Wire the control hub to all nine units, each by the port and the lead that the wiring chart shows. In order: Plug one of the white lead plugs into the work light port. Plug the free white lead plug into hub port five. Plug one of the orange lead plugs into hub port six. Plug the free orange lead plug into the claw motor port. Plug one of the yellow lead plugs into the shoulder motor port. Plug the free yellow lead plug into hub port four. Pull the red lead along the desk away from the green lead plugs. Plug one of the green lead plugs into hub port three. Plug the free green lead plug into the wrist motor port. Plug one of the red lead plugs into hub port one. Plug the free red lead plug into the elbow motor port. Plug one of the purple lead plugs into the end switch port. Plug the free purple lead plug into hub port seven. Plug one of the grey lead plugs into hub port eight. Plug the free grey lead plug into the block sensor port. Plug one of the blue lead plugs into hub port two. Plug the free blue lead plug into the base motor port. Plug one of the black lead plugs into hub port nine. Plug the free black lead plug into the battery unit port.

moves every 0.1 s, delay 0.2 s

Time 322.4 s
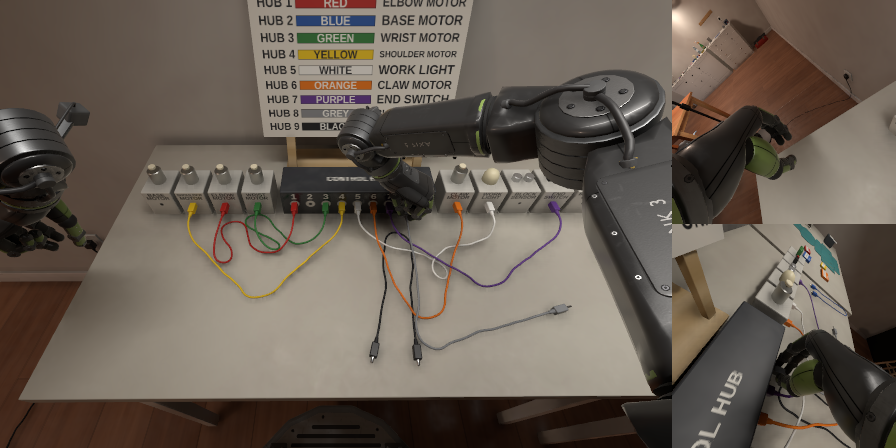C552 R539629361500600501600500491005t512539624i523559627m503558626r490543556l478542551e565549317 L395604324501600503600499500023t515472624i523435625m506434625r490460566l478460559e373541265 E500552

hold
R500498501500503500500
R499498502500505500500
R499498503500505501500
R499498504500504501500
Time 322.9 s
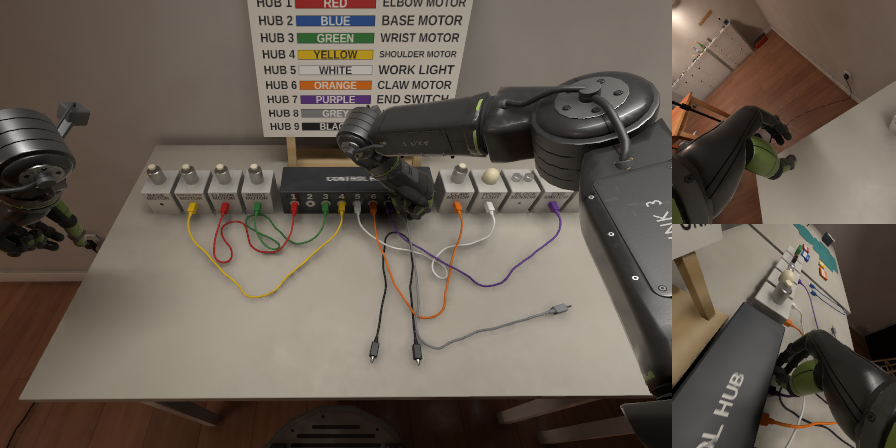C552 R538629361500600501599500486005t512539624i523559627m503558626r490543556l478542551e563550318 L395604324501600503600499500023t515472624i523435625m506434625r490460566l478460559e373541265 E500552

R499499505500504500500
R499499505500503500500
R499498505
R499498506501501501500
R499499507
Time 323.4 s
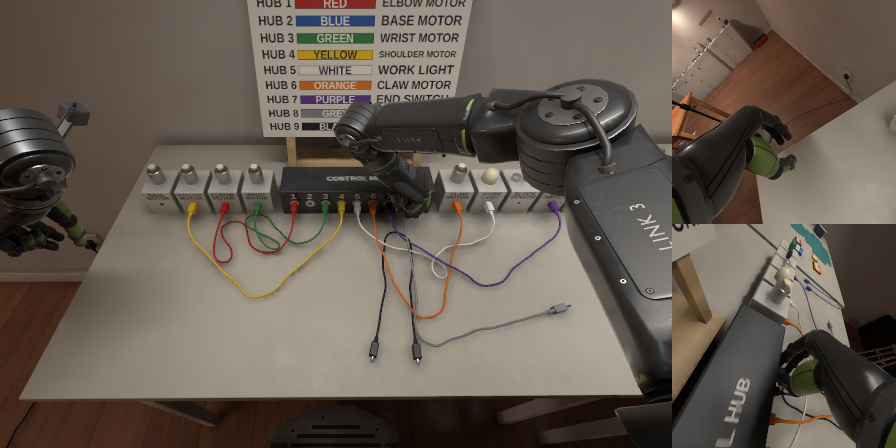C552 R538629363500600499598500481005t511539624i523559627m502558626r490543556l478542551e561552318 L395604325501600503600499500023t515472624i523435625m506434625r490460566l478460559e373541265 E500552

R499499508
R499498509
R499498510
R499499510
R499499511
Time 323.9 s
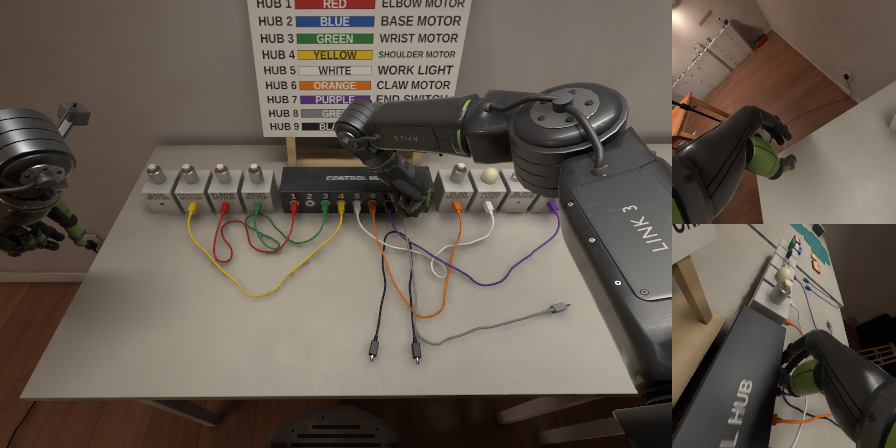C551 R538629364500600498598500480005t510539623i523560627m502559627r490543556l478542551e559553319 L394604325501600503600499500023t515472624i523435625m506434625r490460566l478460559e373541266 E500552

hold
hold
hold
hold
R500498502503497501500
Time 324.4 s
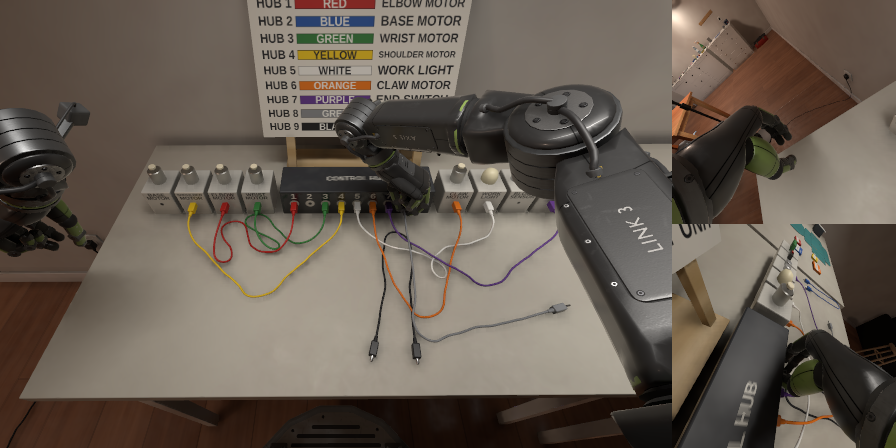C552 R538629365500600499598499480005t510540623i523560627m502560627r490543556l478542551e559553319 L394604325501600503600499500023t515472624i523435625m506434625r490460566l478460559e373541266 E500552

R501499499503494501500
R501499497502492500500
R501499496501493500500
R501499496500496501500
R501498497500498501500
